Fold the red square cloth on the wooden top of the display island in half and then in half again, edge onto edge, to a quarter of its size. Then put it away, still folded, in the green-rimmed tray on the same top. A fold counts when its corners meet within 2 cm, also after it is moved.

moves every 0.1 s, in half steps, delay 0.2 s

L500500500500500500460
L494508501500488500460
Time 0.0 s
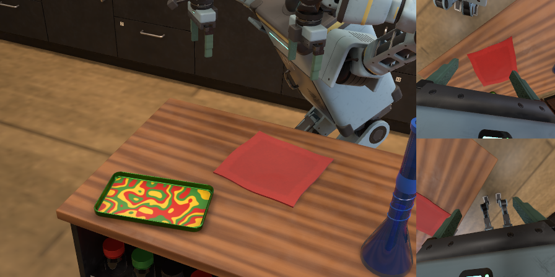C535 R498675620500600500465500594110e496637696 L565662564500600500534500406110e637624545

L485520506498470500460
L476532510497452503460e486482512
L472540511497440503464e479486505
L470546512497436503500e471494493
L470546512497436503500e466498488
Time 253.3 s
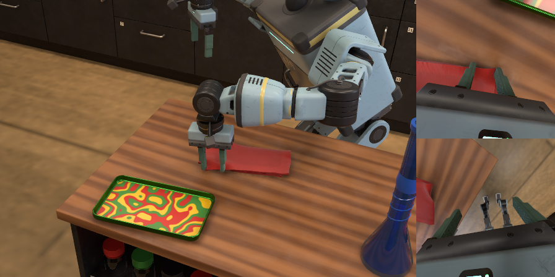C535 R498675620500600500465500594110e496637696 L507721532507600498403507524041e579663522

L500500500500500500490
L502498500500500498505
L502502500500500498510
L500502500
hold
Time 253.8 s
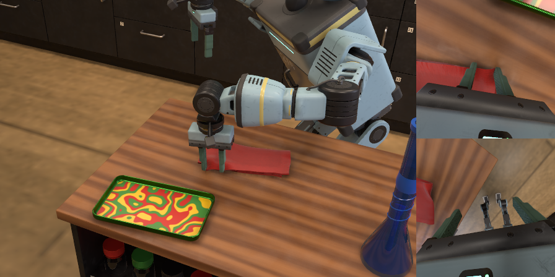C535 R498675620500600500465500594110e496637696 L507721532507600498403508524041e579663523

hold
L502504500500500500490
L504504499500500500490
L507504496499500496490
L511504495499500494490
L512504497498500492490
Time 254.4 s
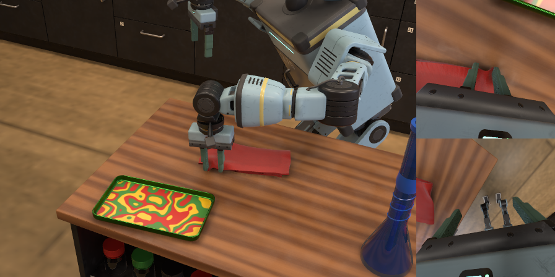C535 R498675620500600500465500594110e496637696 L507721532508600498403508524024e579663523

L512504497498500490490
L508504498498500492494
L503504497499500496495
hold
hold
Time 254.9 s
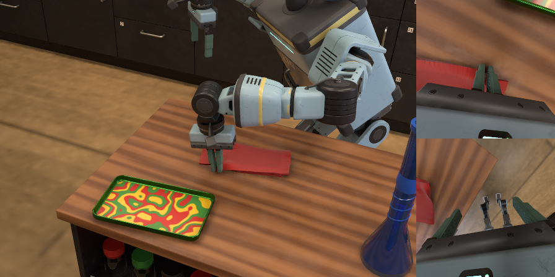C535 R498675620500600500465500594110e496637696 L510721531514599497404514524005e578663523

hold
L501504498500500500490
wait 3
L500502500
L500492500
L500480500
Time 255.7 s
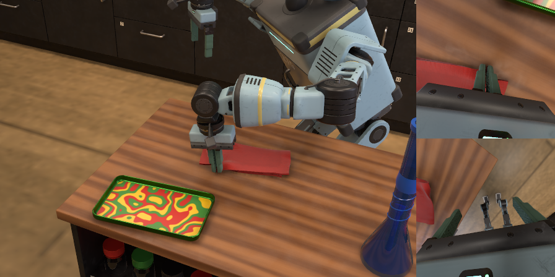C535 R498675620500600500465500594110e496637696 L510721531514599497404515524004e578663523

L501466504
L502462510
L502476508
L500492502
L500500500
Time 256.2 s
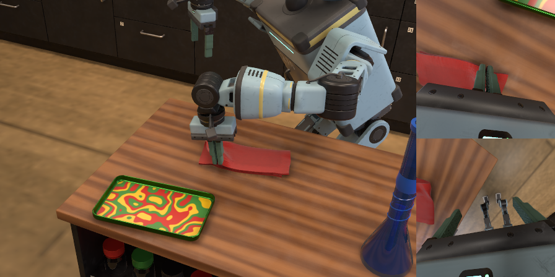C535 R498675620500600500465500594110e496637696 L510714533514599497404514524004e579660524

hold
L500498502
L500492506497498497500
L501484512496498493500
L501478518e489492507
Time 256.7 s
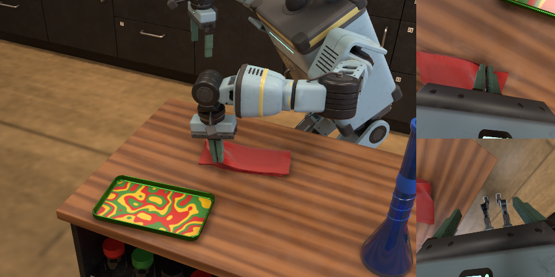C535 R498675620500600500465500594110e496637696 L510713533515599496404516524004e578659524

L502474524500500500500e499494502
L501472527503500503500e500492502
L499474527e501488504
L496480526500498502500e497490505
L497484521500498502500e497494503
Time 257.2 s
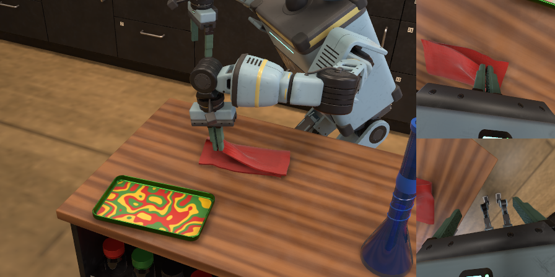C535 R498675620500600500465500594110e496637696 L511706539516599496404516524004e577656525

L497490511
hold
L500502500
hold
hold
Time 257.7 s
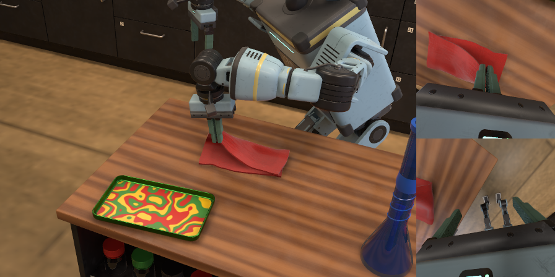C535 R498675620500600500465500594110e496637696 L510704542515599496404516523004e576655526

hold
L505508495499502496500
L507516488498502490500
L509524485496502483500
L508530483495500479500
L504534484494500477500
L500532485492500475500
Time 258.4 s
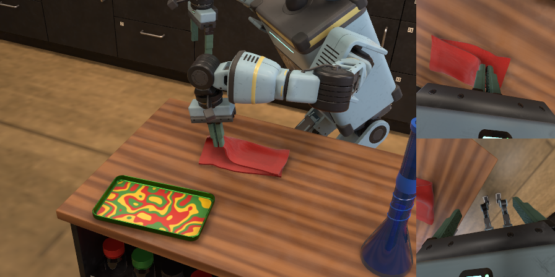C535 R498675620500600500465500594110e496637696 L511707540522597495406522524004e574656526

L497528488492500477500
L498522490496500483500
hold
L500504498
hold
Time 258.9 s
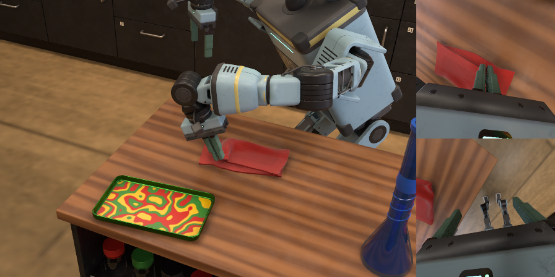C535 R498675620500600500465500594110e496637696 L511716537542590490412543522004e564659531

hold
L496488493
L492476485499498504500
L487472483501498510500e507496496
L483476484503500512500
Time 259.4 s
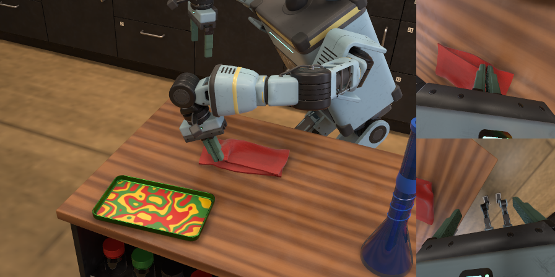C535 R498675620500600500465500594110e496637696 L511714536541591490412542522004e564658531

L474488488503500514500
L468498496504500515500
L474510511503500514500
L483520523502500508500
L489526528501500504500
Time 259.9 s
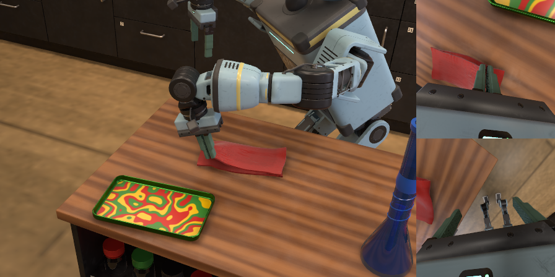C535 R498675620500600500465500594110e496637696 L505710533530595493408531523004e565658531

L489528528
L491524523
L494520516
L496512509
hold
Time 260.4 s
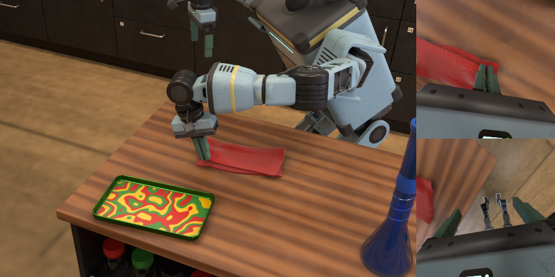C535 R498675620500600500465500594110e496637696 L502717540528596493407528523004e562660532

hold
hold
L502494491
L502490483500502502500
L497498482
L493506487500500502520
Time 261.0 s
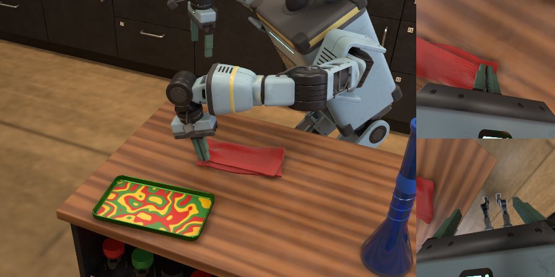C535 R498675620500600500465500594110e496637696 L502717539527596493407528523004e563659532

L488506495501500504500e498510499
L486498502501500506520
L488490503502500510500
L493484504503500514500
L501468504504500517500
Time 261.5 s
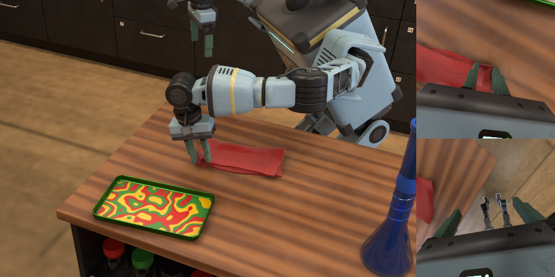C535 R498675620500600500465500594110e496637696 L499717537522597494406523524029e563660532

L514454507505500519507
L539454507505500521500
L553464507507500521500e585502460
L540482504505500513500
hold
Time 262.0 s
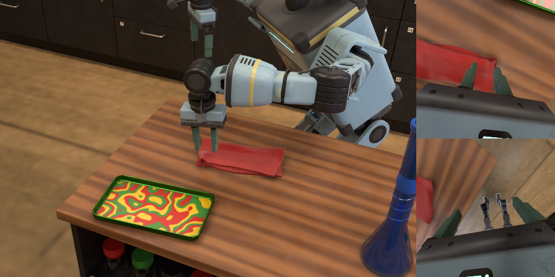C535 R498675620500600500465500594110e496637696 L505707539504600499403505525036e578657524

L499500502
hold
L504500499
L523500494
L546502488500498500500
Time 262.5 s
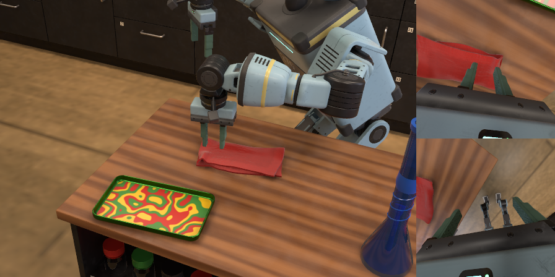C535 R498675620500600500465500594110e496637696 L508706539503600500403503524036e581658523

L568500483
L583500479500500502500
L589502477501500504500
L589504477501500504500
L587508478501500504500
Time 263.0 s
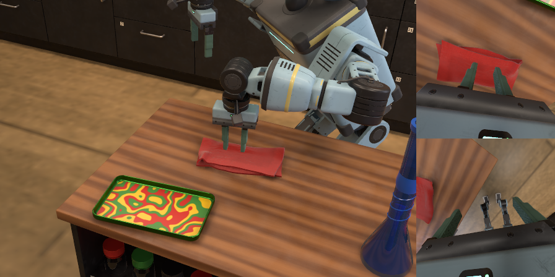C535 R498675620500600500465500594110e496637696 L526707535501600500403501524036e600662518

L584516481501500504500
L572520484503500503500
L554518486503500503500
L529510493
L510504498
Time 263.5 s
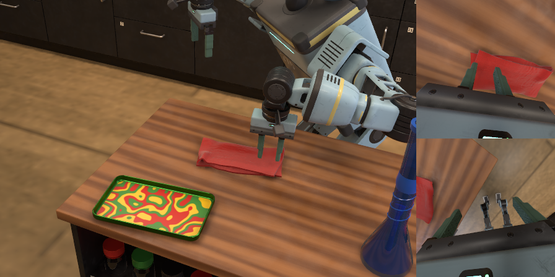C535 R498675620500600500465500594110e496637696 L546711530496600501403496524036e622672517

hold
hold
L500500500500500500497
L500504500
L500508500
